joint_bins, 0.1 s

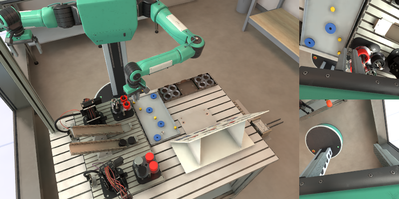R joints 110 98 -76 134 -67 116 -139, 295 -449 1169, -1 -1 -100, 0 -100 1, 110. L joints 80 26 -85 100 -99 93 -84, 561 61 963, 0 0 -100, 38 -93 0, 12. Torso joints 661. Base. Camera 1331 -14 1926, -61 12 -78, 21 98 -1

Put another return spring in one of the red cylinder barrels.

128 128 128 128 128 128 128 255 129 121 128 125 128 129 132 21 128 128 128 128
